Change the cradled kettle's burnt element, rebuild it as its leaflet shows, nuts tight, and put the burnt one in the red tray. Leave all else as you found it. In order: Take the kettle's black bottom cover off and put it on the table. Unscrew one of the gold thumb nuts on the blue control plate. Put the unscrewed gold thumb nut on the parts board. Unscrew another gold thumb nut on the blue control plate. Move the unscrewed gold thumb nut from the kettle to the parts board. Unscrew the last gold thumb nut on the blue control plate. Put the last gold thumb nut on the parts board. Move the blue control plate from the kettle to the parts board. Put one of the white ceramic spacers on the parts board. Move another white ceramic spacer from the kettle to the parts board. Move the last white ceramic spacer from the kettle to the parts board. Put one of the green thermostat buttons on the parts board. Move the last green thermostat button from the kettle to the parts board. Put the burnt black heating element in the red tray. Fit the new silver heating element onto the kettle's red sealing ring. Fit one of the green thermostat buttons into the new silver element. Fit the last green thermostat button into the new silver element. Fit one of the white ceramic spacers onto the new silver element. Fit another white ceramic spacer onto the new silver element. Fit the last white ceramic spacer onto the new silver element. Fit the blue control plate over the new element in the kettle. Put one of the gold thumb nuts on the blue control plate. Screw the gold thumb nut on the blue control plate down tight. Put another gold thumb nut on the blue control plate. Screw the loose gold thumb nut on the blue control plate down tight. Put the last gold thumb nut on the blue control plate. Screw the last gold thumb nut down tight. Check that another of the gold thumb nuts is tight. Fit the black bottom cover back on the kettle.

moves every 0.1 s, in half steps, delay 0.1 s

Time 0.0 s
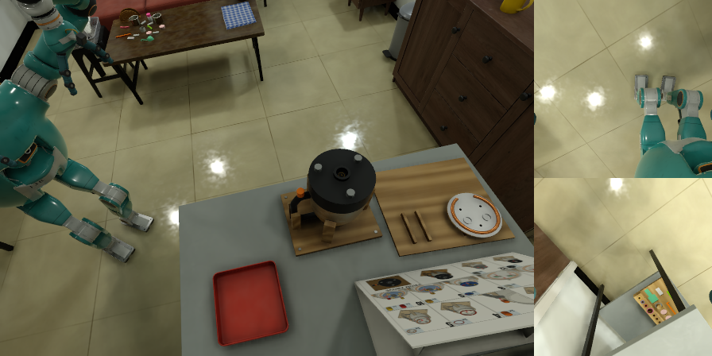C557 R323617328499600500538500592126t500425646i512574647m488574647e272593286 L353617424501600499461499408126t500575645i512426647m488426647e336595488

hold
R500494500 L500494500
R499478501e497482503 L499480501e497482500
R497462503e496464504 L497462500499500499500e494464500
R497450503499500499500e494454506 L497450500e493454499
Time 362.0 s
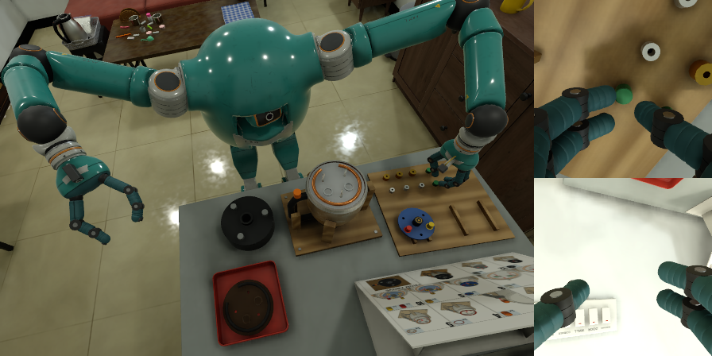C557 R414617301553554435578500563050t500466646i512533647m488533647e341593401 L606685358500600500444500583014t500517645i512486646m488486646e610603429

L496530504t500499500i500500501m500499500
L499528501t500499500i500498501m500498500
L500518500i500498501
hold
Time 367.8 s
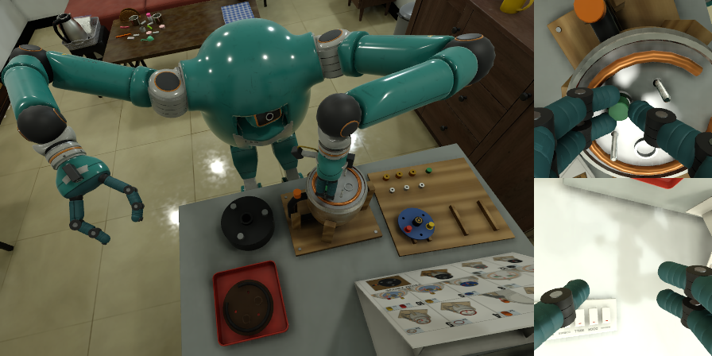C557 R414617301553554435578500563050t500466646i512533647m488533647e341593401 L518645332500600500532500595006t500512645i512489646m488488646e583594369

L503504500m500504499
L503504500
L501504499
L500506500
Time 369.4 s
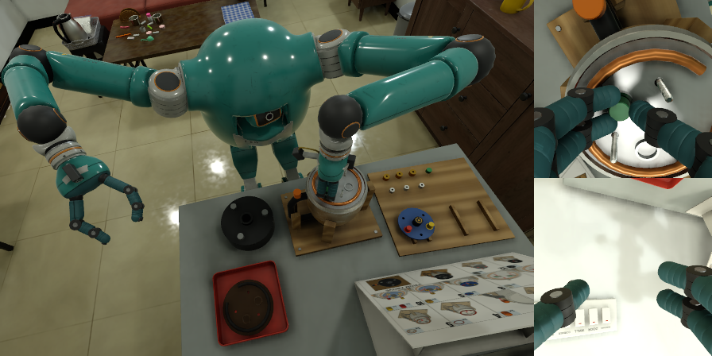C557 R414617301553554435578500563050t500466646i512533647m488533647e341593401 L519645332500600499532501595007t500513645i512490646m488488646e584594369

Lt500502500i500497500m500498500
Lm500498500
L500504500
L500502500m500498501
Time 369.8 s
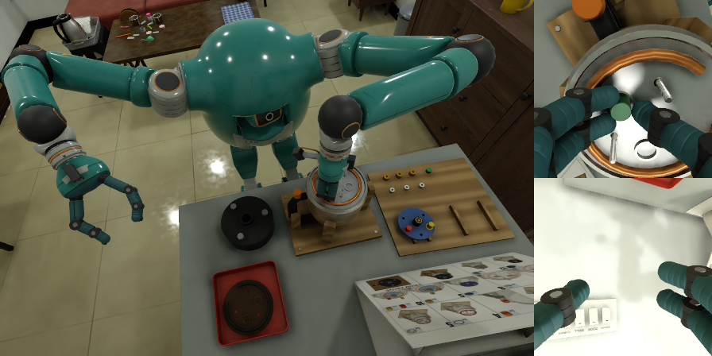C557 R414617301553554435578500563050t500466646i512533647m488533647e341593401 L519646332500600499532501595010t500515645i512489645m488488645e584594369

L500498500
Li500497501m500497501
Lm500499500
Lt500501500i500498500m500499500
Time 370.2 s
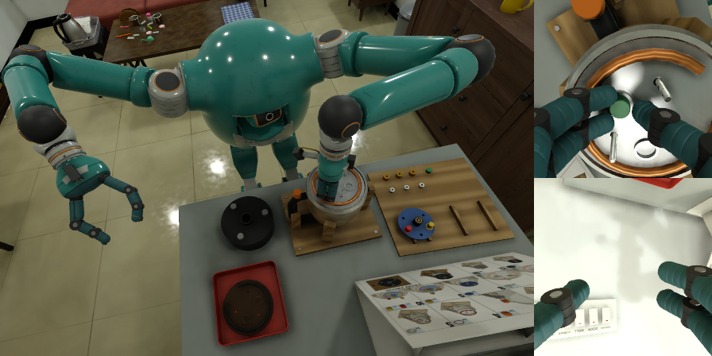C557 R414617301553554435578500563050t500466646i512533647m488533647e341593401 L519645332500600500532500595012t500515645i512487646m488486646e584594369

hold
L500498500
L500488500
L499474499
L499460499
L504452501500498500500i500499501e494474508
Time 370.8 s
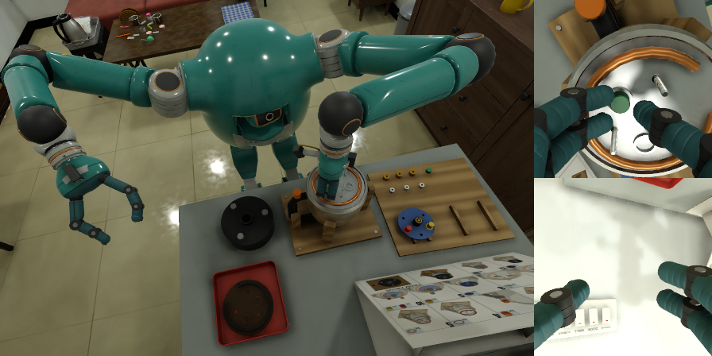C557 R414617301553554435578500563050t500466646i512533647m488533647e341593401 L519641332500600500532500595014t500516645i512485646m488485646e583592369

L524460510500492500500m500499501
L548474520500484500500
L577486533500482500500
L603492542500482500500
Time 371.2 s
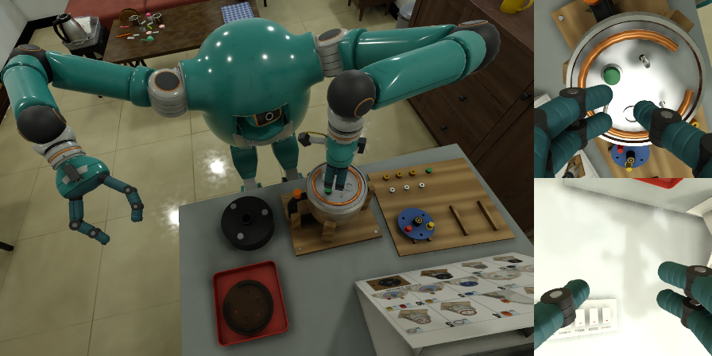C557 R414617301553554435578500563050t500466646i512533647m488533647e341593401 L526634335500600500524500597015t500516645i512484647m488484647e590590378

L614498548501480499500e568510598
L615498549501480499500e563512607
L615498549501482499500e553516608
L615500549501482499500e541518605
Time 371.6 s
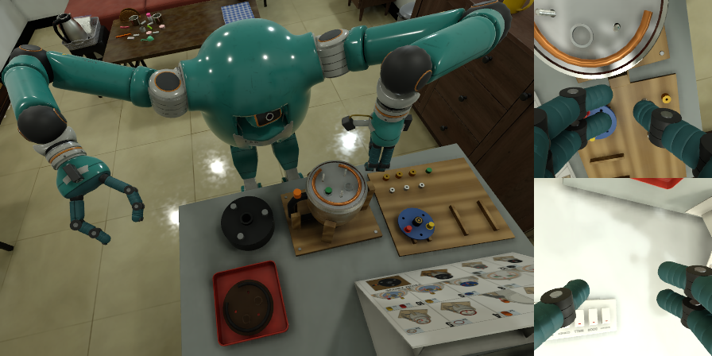C557 R414617301553554435578500563050t500466646i512533647m488533647e341593401 L550633346500600499510501600015t500516645i512484647m488484647e603593401

L615502549501482499500e533518608
L617500548500482500500
L617500548500482500500
L615504549501480499500
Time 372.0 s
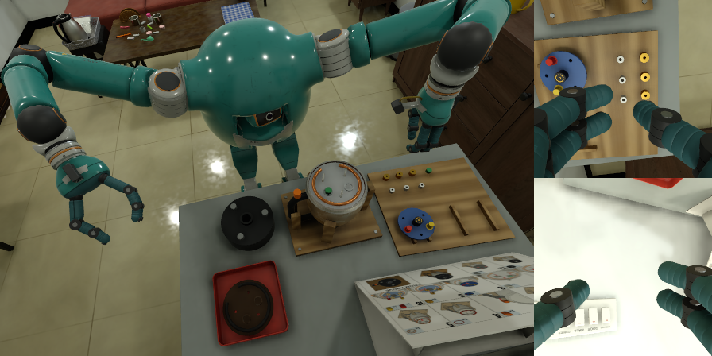C557 R414617301553554435578500563050t500466646i512533647m488533647e341593401 L573633355500600500498500600015t500516645i512484647m488484647e608596418

L610522546501480499500
L599548541501482499500
L576580532501482499500
L551604523500482497500
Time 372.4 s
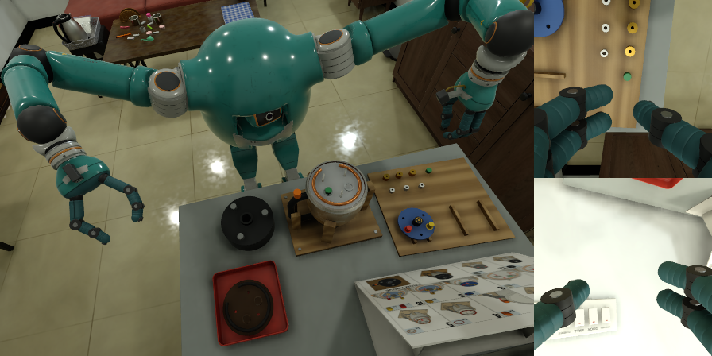C557 R414617301553554435578500563050t500466646i512533647m488533647e341593401 L597639366499600500484500599015t500516645i512484647m488484647e608600437

L527618513499484499500e495508527
L510622504499486499500e500508511
L503618500499490499500e503508494
L500608500e504504487
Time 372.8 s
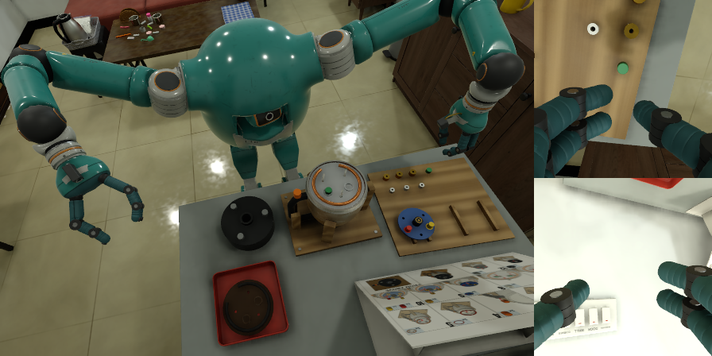C557 R414617301553554435578500563050t500466646i512533647m488533647e341593401 L604667369500600500471500596015t500516645i512484647m488484647e607602443

L499584501
L499558501
L499530501
hold
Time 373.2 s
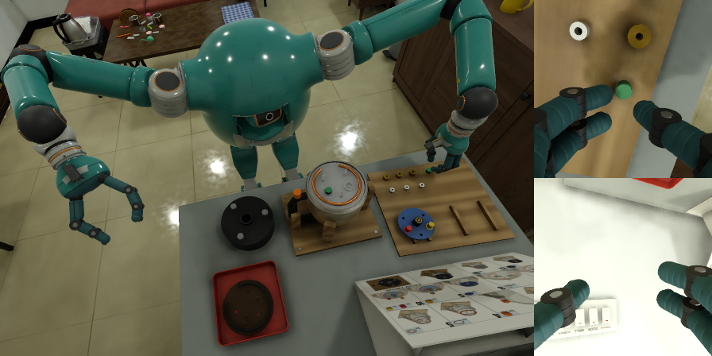C557 R414617301553554435578500563050t500466646i512533647m488533647e341593401 L604682369500600500470500595015t500516645i512484647m488484647e608602440

hold
hold
L500512503
L500526506500502503500
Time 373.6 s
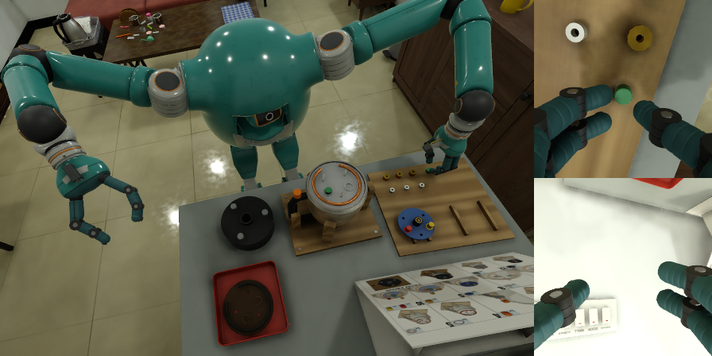C557 R414617301553554435578500563050t500466646i512533647m488533647e341593401 L604684369501600500470500595015t500516645i512484647m488484647e608602440

L500532506
L500528503
L499518501
hold
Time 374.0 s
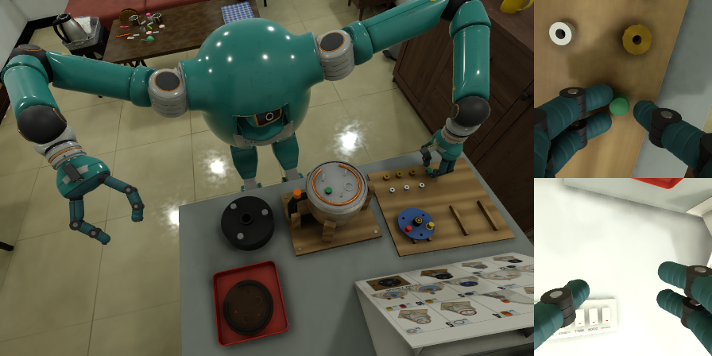C557 R414617301553554435578500563050t500466646i512533647m488533647e341593401 L604689370499600500471500596015t500516645i512484647m488484647e608602439

L500500500
Lt500497500i500504500m500504500
Lt500498499i500502499m500502499
Lt500496499i500504499m500504499
Lt500496499i500503499m500503499
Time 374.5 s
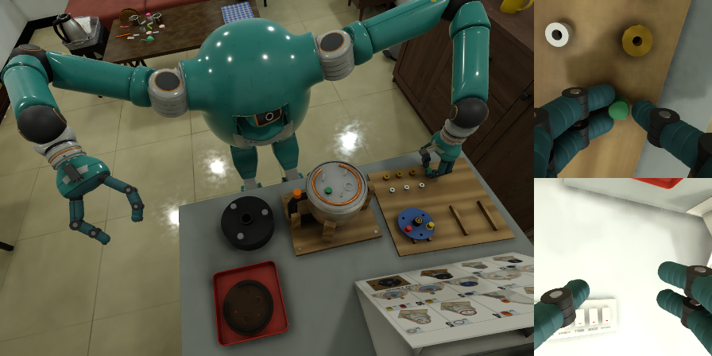C557 R414617301553554435578500563050t500466646i512533647m488533647e341593401 L604690370499600500471500596010t500514645i512487646m488487646e608602439

hold
L500496500
L500492500i500503499m500502499
L500486500
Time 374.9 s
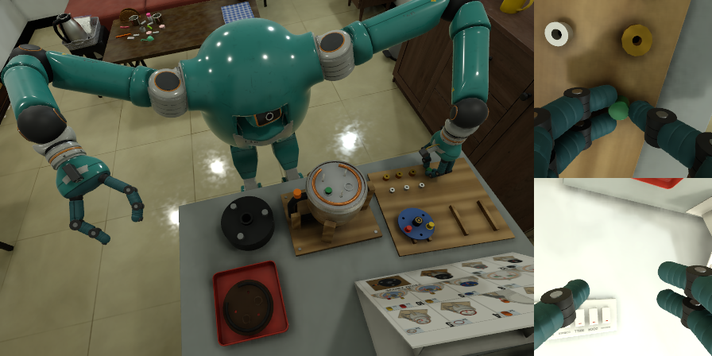C557 R414617301553554435578500563050t500466646i512533647m488533647e341593401 L604690370499600500471500596008t500513645i512487646m488488646e608602439

L500482500
L500478500
L500476500m500502500
L500484500
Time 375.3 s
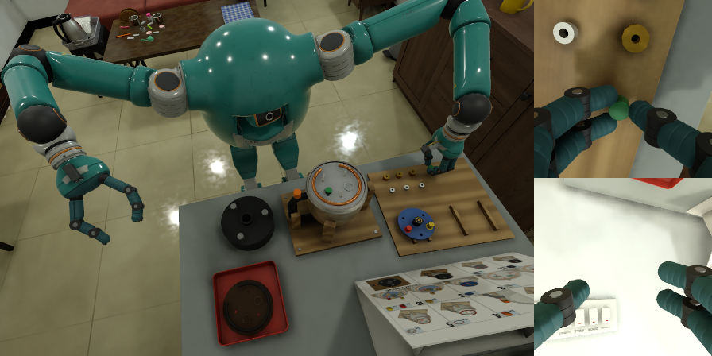C557 R414617301553554435578500563050t500466646i512533647m488533647e341593401 L604685370499600500471500596008t500513645i512488646m488488646e608602441

hold
hold
hold
L500472500
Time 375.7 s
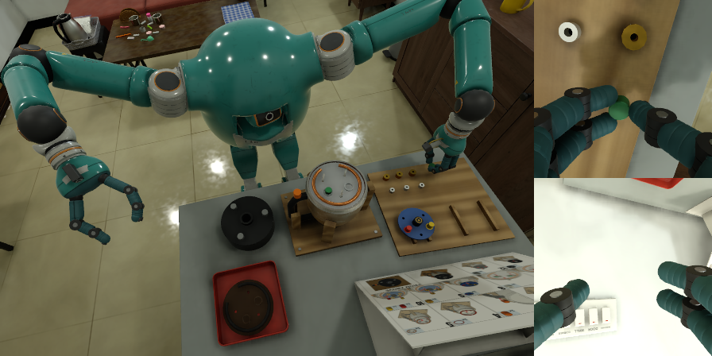C557 R414617301553554435578500563050t500466646i512533647m488533647e341593401 L604684370499600500471500596007t500513645i512488646m488488646e608601441

L501440499
L500408500
L499386499500498500500e497504514
L496376496501494499500
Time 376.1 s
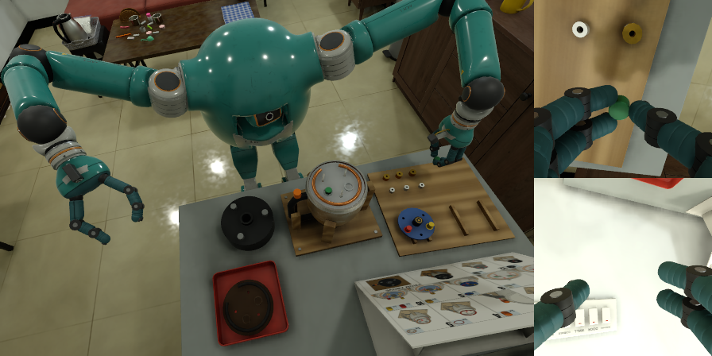C557 R414617301553554435578500563050t500466646i512533647m488533647e341593401 L604672370499600500471500596007t500513645i512488646m488488646e607601444

L490374493501488499500
L470380484501484499500
L448392473500482500500
L421424460501482501500
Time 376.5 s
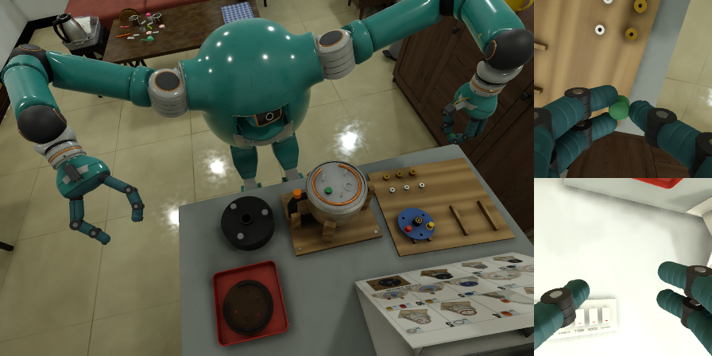C557 R414617301553554435578500563050t500466646i512533647m488533647e341593401 L601645368500600499463501593007t500513645i512488646m488488646e607600442

L399454448503482500500
L386482444501482499500
L383496441500482500500
L385500442500482500500e484482395
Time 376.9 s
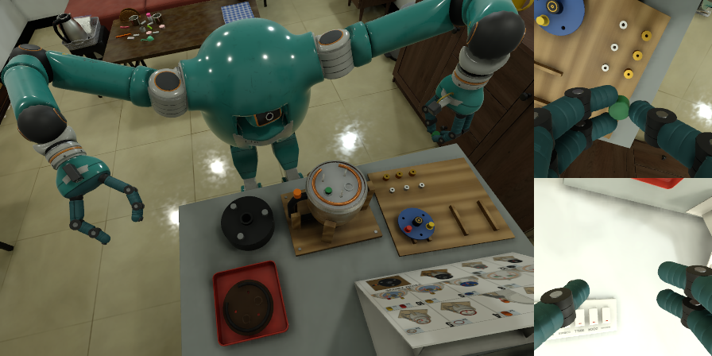C557 R414617301553554435578500563050t500466646i512533647m488533647e341593401 L577633357501600500450500586007t500513645i512488646m488488646e608597418

L385500442500480500500e473478392
L383500444500480500500e463478391
L385502445499482501500e453482392
L392502447499482501500e447484400
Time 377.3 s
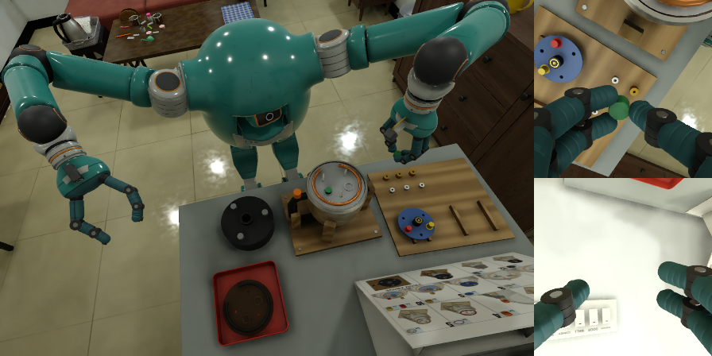C557 R414617301553554435578500563050t500466646i512533647m488533647e341593401 L552633344501600501438500578007t500513645i512488646m488489646e600592394

L401506451499482501500e444486412
L428514464499484501500
L455520477499488501500
L479514490500494500500
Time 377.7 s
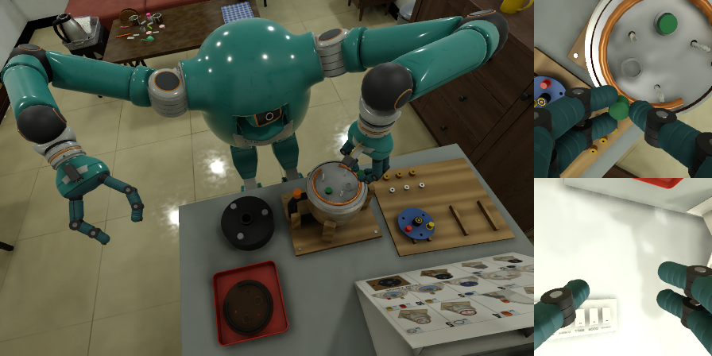C557 R414617301553554435578500563050t500466646i512533647m488533647e341593401 L533635335500600500429500570007t500513645i512488646m488489646e591591379

hold
hold
L501500501499500501500
hold
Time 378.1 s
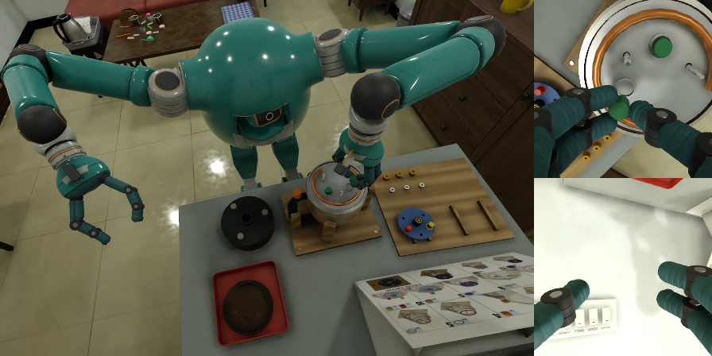C557 R414617301553554435578500563050t500466646i512533647m488533647e341593401 L532636334500600500428500569007t500513645i512488646m488489646e591591378

L500502500
L496508501
L493516504
L496522504
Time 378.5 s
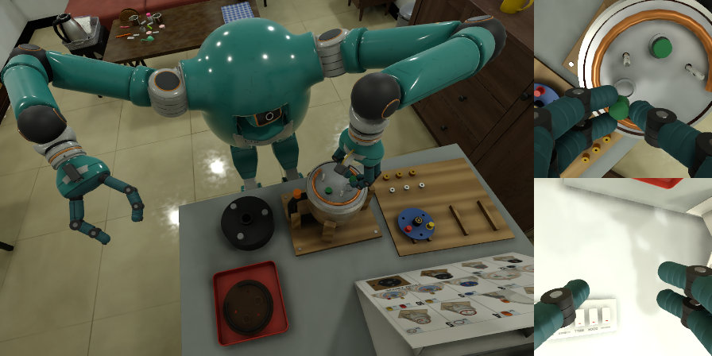C557 R414617301553554435578500563050t500466646i512533647m488533647e341593401 L531638334500600500427500569007t500513645i512488646m488489646e591592378

L497526503
L500524500
L500520500
L500512500
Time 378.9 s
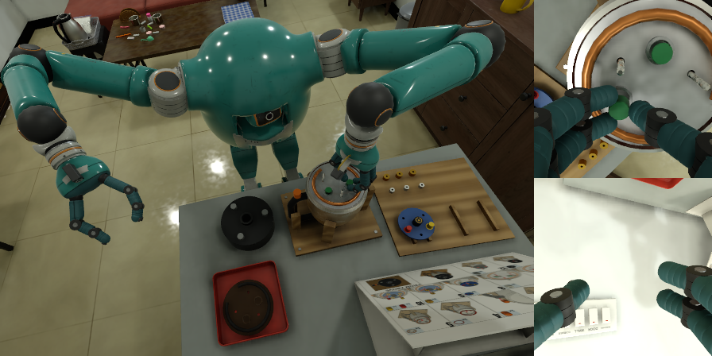C557 R414617301553554435578500563050t500466646i512533647m488533647e341593401 L531642334500600500427500569007t500513645i512488646m488489646e591593378

L500508500
L501506501
L501504501
L501504501
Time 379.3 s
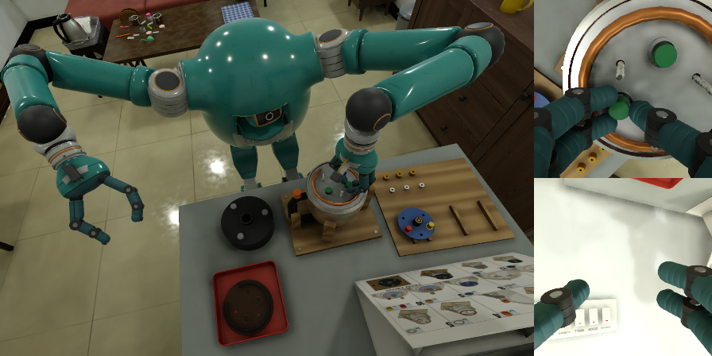C557 R414617301553554435578500563050t500466646i512533647m488533647e341593401 L531645335500600500428500569007t500513645i512488646m488489646e592594378

L501504501
L501504501
L500504500
L500506500
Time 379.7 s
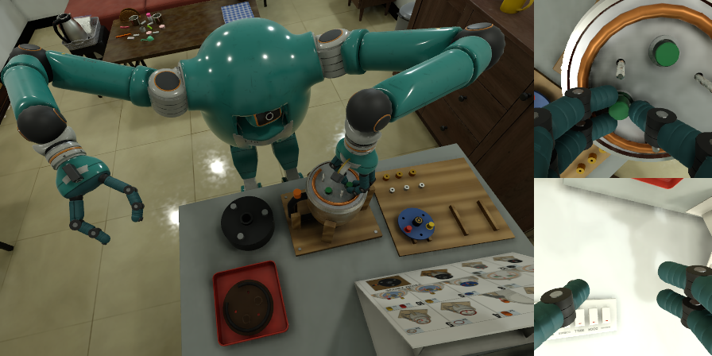C557 R414617301553554435578500563050t500466646i512533647m488533647e341593401 L531645335500600500427500569007t500513645i512488646m488489646e592595378

hold
hold
hold
hold
L499504501t500496499i500501500
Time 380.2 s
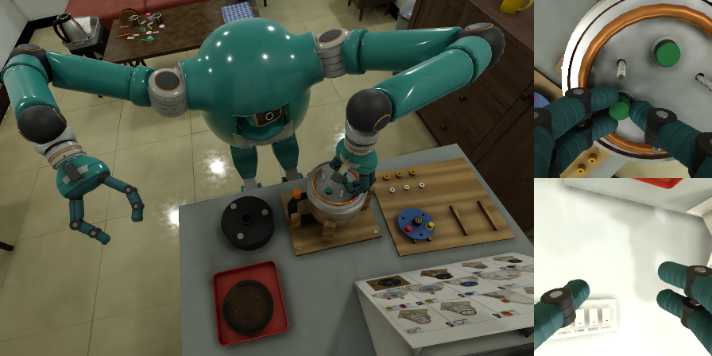C557 R414617301553554435578500563050t500466646i512533647m488533647e341593401 L531645335500600500427500569007t500513645i512489646m488489646e592595378

L499502501
hold
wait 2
Lt500498499
Lt500499500i500501500m500501500
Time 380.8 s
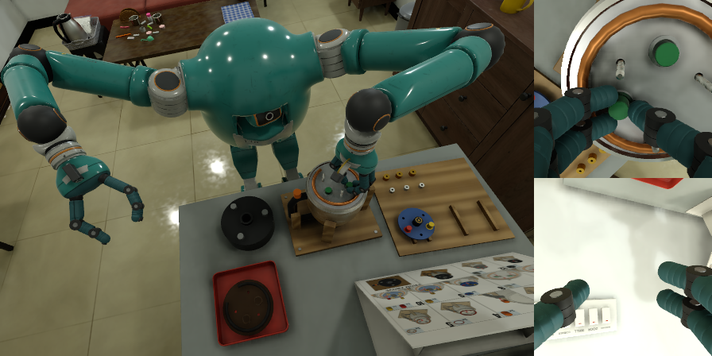C557 R414617301553554435578500563050t500466646i512533647m488533647e341593401 L531645335500600500427500569007t500512645i512488646m488489646e592595378

Lt500501500i500499500m500499500
Lt500502500i500498500m500498500
Lt500502500i500497500m500497500
hold
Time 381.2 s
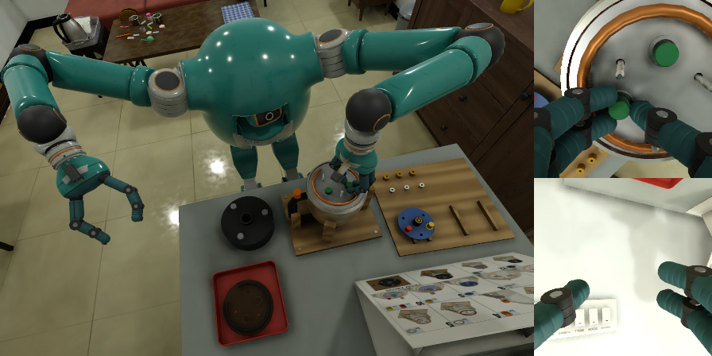C557 R414617301553554435578500563050t500466646i512533647m488533647e341593401 L531645335500600500427500569009t500514645i512488646m488488646e592595378

hold
L500500500i500497501
L500498500m500497501
Lm500498501
